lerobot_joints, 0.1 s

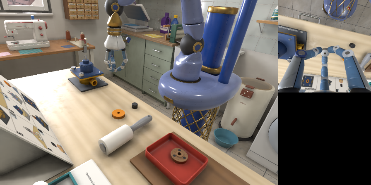R joints 27 11 0 119 1 50 -100, 391 -168 132, 0 1 -100, 30 96 1, 19, tips 0 -16 146, 16 9 146, -16 9 146. Torso joints 560. Base. Camera 801 448 410, -60 -64 -48, -75 65 6
{"j1.pos": 26.7, "j2.pos": 11.1, "j3.pos": -0.5, "j4.pos": 118.8, "j5.pos": 0.6, "j6.pos": 50.3, "j7.pos": -100.3, "grip.pos": 13, "thumb_x.pos": 0.0, "thumb_y.pos": -16.2, "thumb_z.pos": 146.2, "index_x.pos": 15.7, "index_y.pos": 8.9, "index_z.pos": 145.8, "middle_x.pos": -15.6, "middle_y.pos": 8.9, "middle_z.pos": 145.7, "t1.pos": 559.6, "forward.pos": 0.0, "left.pos": 0.0, "turn_left.pos": 0.0}

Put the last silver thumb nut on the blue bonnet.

{"j1.pos": 30.4, "j2.pos": 12.1, "j3.pos": -0.7, "j4.pos": 114.9, "j5.pos": 0.3, "j6.pos": 52.7, "j7.pos": -113.5, "grip.pos": 3, "thumb_x.pos": 0.0, "thumb_y.pos": -5.3, "thumb_z.pos": 141.1, "index_x.pos": 0.7, "index_y.pos": 1.9, "index_z.pos": 138.8, "middle_x.pos": -2.5, "middle_y.pos": 1.4, "middle_z.pos": 139.0, "t1.pos": 559.6, "forward.pos": 0.0, "left.pos": 0.0, "turn_left.pos": 0.0}
